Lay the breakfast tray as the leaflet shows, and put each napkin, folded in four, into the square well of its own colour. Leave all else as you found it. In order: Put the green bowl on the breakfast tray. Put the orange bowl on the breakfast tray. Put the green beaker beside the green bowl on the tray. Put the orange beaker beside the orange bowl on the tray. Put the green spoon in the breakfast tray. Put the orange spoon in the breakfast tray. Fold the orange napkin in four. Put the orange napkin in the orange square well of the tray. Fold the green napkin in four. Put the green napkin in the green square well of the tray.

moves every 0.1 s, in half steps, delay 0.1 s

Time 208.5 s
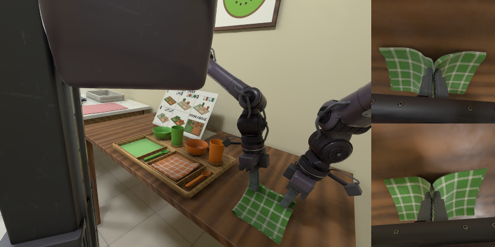C519 R580594357483597517432501426003e579478288 L565593372519597484567500574003e512493438

R499464498 L500462502
R499458498 L500458500
R498456500 L496458499
R499456498 L496456499
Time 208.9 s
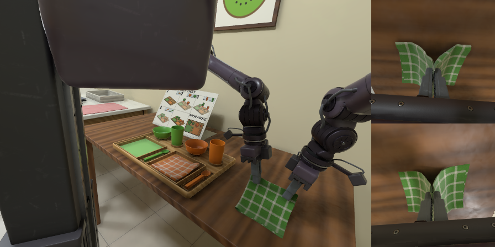C519 R580585357483597517432501426003e580473285 L565585372519597484567500574003e512489440

R497456495e503470495 L498458500
R495456495 L496458499
R496456493 L495456497
R496456493 L493458494e507478504
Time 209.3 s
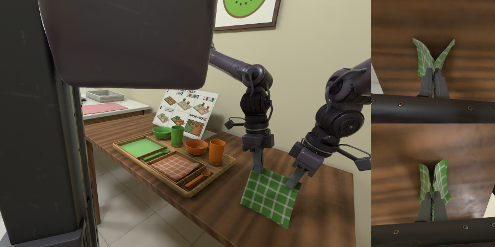C519 R580576356483597517432501426003e580467282 L565576372519597484567499574003e512486442

R496456493 L491458494
R494460490 L491458494
R494462492 L493462494
R495468495 L495468495
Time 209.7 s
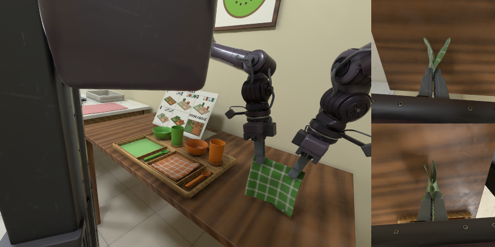C519 R579567355483597517432501426003e580462278 L563567370519597484567499574003e513481443

R497478495 L495476495
R497484495 L495484497
L496492499
R498496500
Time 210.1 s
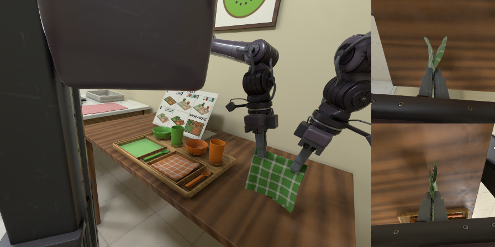C519 R578562354483597517432501426003e580460277 L563562370519597484567500574003e513480443

L498498500
hold
hold
hold
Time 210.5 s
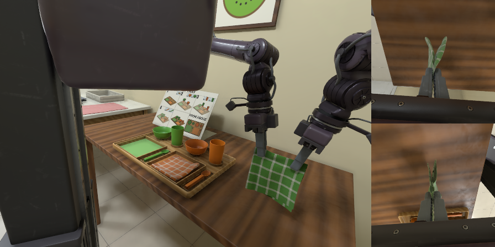C519 R578562355483597517432501426003e580460277 L563562370518597484567500574003e513480443

hold
hold
hold
hold
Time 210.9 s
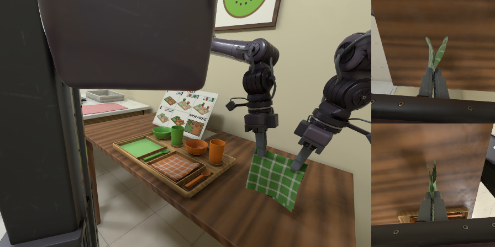C519 R578562355483597517432501426003e580460277 L563562370519597484567500574003e513480443

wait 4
B499502500
B496506500
B491512500
B487518500
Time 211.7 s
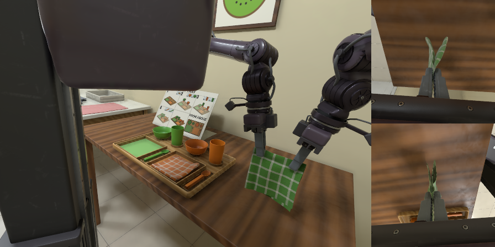C519 R576562356482597517432501426003e578460279 L561562371518597484567500574003e511480445

B483525500
L493498504498500500500 B478531500
B474536500
B472541501
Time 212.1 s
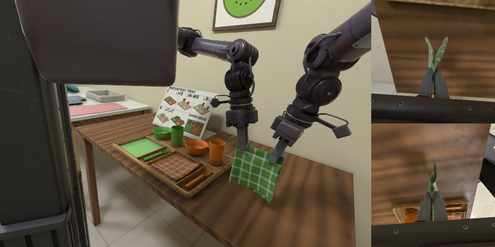C519 R562562365483597517432501426003e564460288 L547562380518597483567500574003e497480454

B469545501
B466548500
B464551500
B462554500
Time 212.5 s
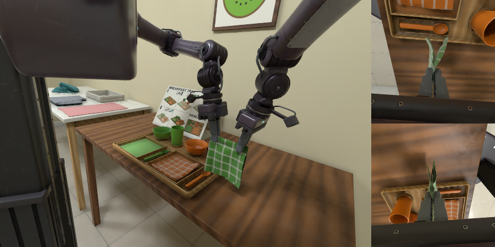C519 R541562380483597517433501426003e543460303 L526562395518597483567500574003e476480469

B461556500
B461557500
B460558500
B460557500
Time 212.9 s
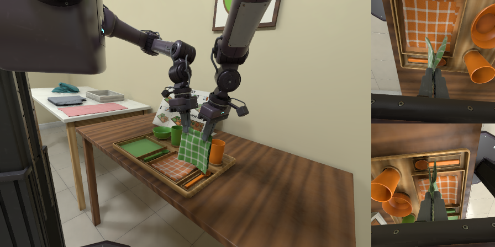C519 R519562396483597517432501426003e524460316 L503562411518597483567500574003e457480482

B461556500
B463553500
B464551500
B466548501
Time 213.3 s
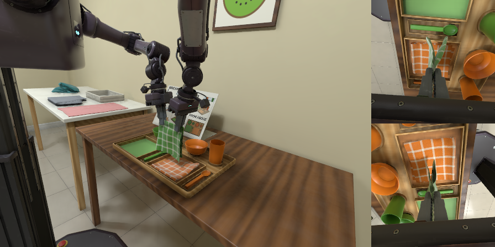C519 R492562415483597517433501426003e494460337 L476562430519597483567500574003e426480503

B469544501
B472539500
B476535500
B480530500
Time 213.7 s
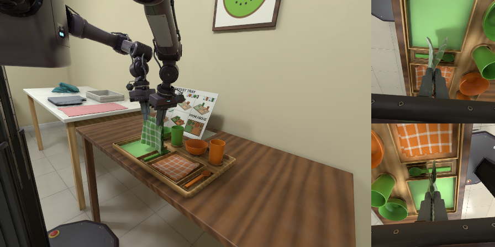C519 R473562428483597517433501426003e476460350 L458562443519597483567500575003e408480516

B483524500
B487517500
B492511500
B497505500
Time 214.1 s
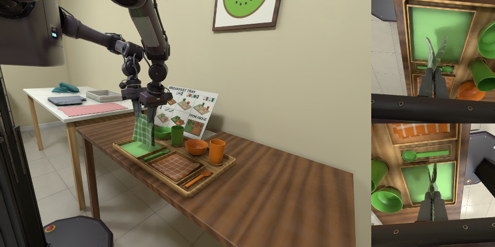C519 R465562434483597517433501426003e468460356 L449562449519597483567500575003e400480522

hold
hold
hold
hold
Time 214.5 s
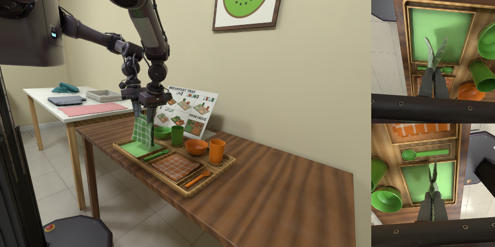C519 R466562434482597517433501426003e467460356 L450562449518597483567500575003e400480522

hold
hold
hold
hold
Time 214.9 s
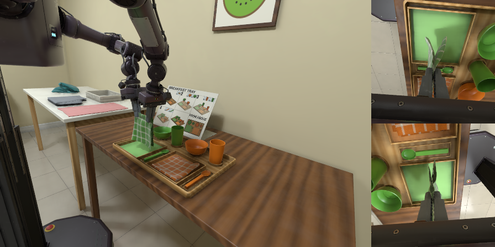C519 R465562434483597517433501426003e467460356 L450562449519597483567500575003e400480522

hold
hold
R496498499
hold
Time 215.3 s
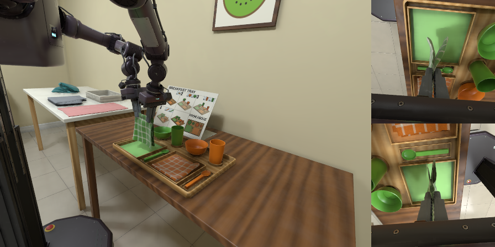C519 R465562434483597517433501426003e467460356 L450562449518597483567500575003e400480522

hold
hold
hold
hold
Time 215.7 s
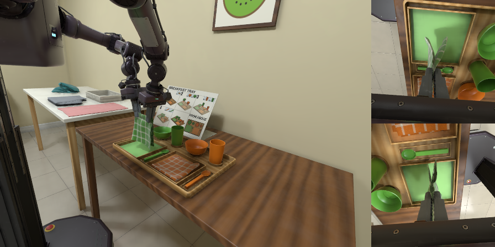C519 R465562434483597517433501426003e467460356 L450562449518597483567500575003e400480522

hold
hold
hold
hold
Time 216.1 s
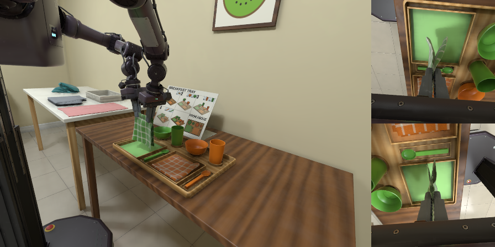C519 R465562434483597517433501426003e467460356 L450562449518597483567500575003e400480522

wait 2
R499500506502500499500 L499500506502500499500
R501502515503500497500 L501500515503500497500
R503502523505498495500 L501500523505498495500
R503502530508498494500 L501502531508498494500
